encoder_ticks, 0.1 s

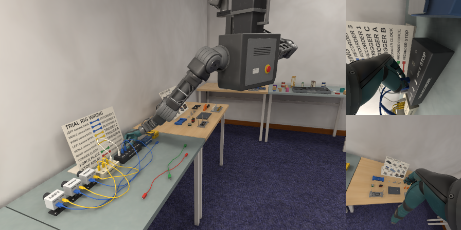R joints 113 89 -75 130 -89 91 -140, 400 -352 622, 0 0 -100, 100 0 0, 96, tips 15 -12 123, 21 106 124, 4 106 125, -13 107 122. L joints 26 31 -46 57 -20 -78 50, 514 512 63, -35 72 -60, -89 -46 -4, 1, tips 14 -37 123, 15 -62 125, 7 -45 62, -10 -43 56. Torso joints 565. Base. Camera -694 1004 681, 77 -56 -30, -60 -80 -4
3331,3062,1197,3523,1030,3082,461,96,15,-12,123,21,106,124,4,106,125,-13,107,122,2342,2395,1519,2694,1816,1166,2616,1,14,-37,123,15,-62,125,7,-45,62,-10,-43,56,565,0,0,2048

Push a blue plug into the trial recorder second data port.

3332,3063,1198,3524,1031,3084,460,96,15,-12,123,21,106,124,4,106,125,-13,107,122,2333,2396,1518,2696,1820,1167,2620,0,24,-71,104,24,-21,102,6,-45,62,-10,-43,56,565,0,0,2048
